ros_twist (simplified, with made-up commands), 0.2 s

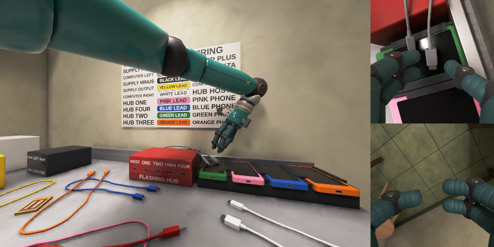R 328 -538 182, 0 0 -100, 9 100 0, 20, tips 0 -19 129, 12 18 130, -12 18 130. L 588 246 104, -24 43 -87, 97 7 -23, 27, tips 0 23 145, 12 -22 146, -12 -22 146. Base. Head 40 0. Camera 168 58 189, 77 64 0, 64 -77 0

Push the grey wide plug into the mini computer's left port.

right_twist: {linear: {x: 0.000, y: 0.000, z: 0.000}, angular: {x: 0.00, y: 0.00, z: 0.00}}
right_gripper: {position: 0.020}
right_thumb: {thumb_x: 0.000, thumb_y: 0.000, thumb_z: 0.000}
right_index: {index_x: 0.000, index_y: 0.000, index_z: 0.000}
right_middle: {middle_x: 0.000, middle_y: 0.000, middle_z: 0.000}
left_twist: {linear: {x: -0.010, y: 0.012, z: -0.032}, angular: {x: -0.02, y: 0.03, z: 0.00}}
left_gripper: {position: 0.027}
left_thumb: {thumb_x: 0.000, thumb_y: 0.000, thumb_z: 0.000}
left_index: {index_x: 0.000, index_y: 0.000, index_z: 0.000}
left_middle: {middle_x: 0.000, middle_y: 0.000, middle_z: 0.000}
cmd_vel: {linear: {x: 0.000, y: 0.000}, angular: {z: 0.00}}
head: {pan: 0.00, tilt: 0.00}
